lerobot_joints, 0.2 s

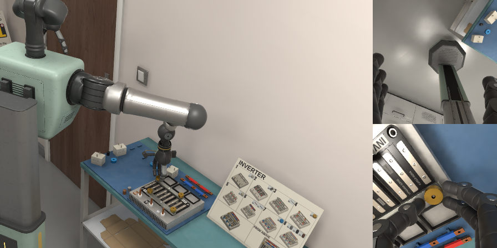R joints 72 74 -105 110 -62 -15 88, 377 -410 93, -1 -1 -100, 82 57 -1, 23, tips 0 -22 144, 23 18 146, 0 18 146, -23 99 133. L joints 150 37 -119 113 -84 46 -114, 438 209 547, 0 0 -100, 0 -100 0, 126, tips 0 76 145, 23 -74 147, 0 -74 147, -23 -74 147. Torso joints 922. Base. Camera -1084 -878 1239, 84 22 -49, 33 -93 14
{"right_j1.pos": 72.4, "right_j2.pos": 74.2, "right_j3.pos": -105.2, "right_j4.pos": 110.4, "right_j5.pos": -61.7, "right_j6.pos": -15.2, "right_j7.pos": 88.5, "right_grip.pos": 18, "right_thumb_x.pos": 0.0, "right_thumb_y.pos": -22.1, "right_thumb_z.pos": 144.0, "right_index_x.pos": 23.0, "right_index_y.pos": 18.1, "right_index_z.pos": 145.9, "right_middle_x.pos": 0.0, "right_middle_y.pos": 18.1, "right_middle_z.pos": 146.0, "right_ring_x.pos": -23.0, "right_ring_y.pos": 98.6, "right_ring_z.pos": 132.7, "left_j1.pos": 150.2, "left_j2.pos": 37.2, "left_j3.pos": -119.5, "left_j4.pos": 113.2, "left_j5.pos": -83.6, "left_j6.pos": 46.0, "left_j7.pos": -113.9, "left_grip.pos": 100, "left_thumb_x.pos": 0.0, "left_thumb_y.pos": 75.7, "left_thumb_z.pos": 144.9, "left_index_x.pos": 23.0, "left_index_y.pos": -74.1, "left_index_z.pos": 146.5, "left_middle_x.pos": 0.0, "left_middle_y.pos": -74.1, "left_middle_z.pos": 146.5, "left_ring_x.pos": -23.0, "left_ring_y.pos": -74.1, "left_ring_z.pos": 146.5, "t1.pos": 922.2, "forward.pos": 0.0, "left.pos": 0.0, "turn_left.pos": 0.0}

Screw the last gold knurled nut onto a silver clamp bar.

{"right_j1.pos": 71.9, "right_j2.pos": 74.0, "right_j3.pos": -105.3, "right_j4.pos": 110.0, "right_j5.pos": -61.0, "right_j6.pos": -15.4, "right_j7.pos": 88.1, "right_grip.pos": 21, "right_thumb_x.pos": 0.0, "right_thumb_y.pos": -22.7, "right_thumb_z.pos": 144.5, "right_index_x.pos": 23.0, "right_index_y.pos": 21.6, "right_index_z.pos": 146.1, "right_middle_x.pos": 0.0, "right_middle_y.pos": 21.6, "right_middle_z.pos": 146.1, "right_ring_x.pos": -23.0, "right_ring_y.pos": 102.7, "right_ring_z.pos": 128.8, "left_j1.pos": 150.2, "left_j2.pos": 37.2, "left_j3.pos": -119.4, "left_j4.pos": 113.3, "left_j5.pos": -83.6, "left_j6.pos": 46.0, "left_j7.pos": -113.9, "left_grip.pos": 100, "left_thumb_x.pos": 0.0, "left_thumb_y.pos": 75.7, "left_thumb_z.pos": 144.9, "left_index_x.pos": 23.0, "left_index_y.pos": -74.1, "left_index_z.pos": 146.5, "left_middle_x.pos": 0.0, "left_middle_y.pos": -74.1, "left_middle_z.pos": 146.5, "left_ring_x.pos": -23.0, "left_ring_y.pos": -74.1, "left_ring_z.pos": 146.5, "t1.pos": 922.2, "forward.pos": 0.1, "left.pos": 0.2, "turn_left.pos": 0.0}
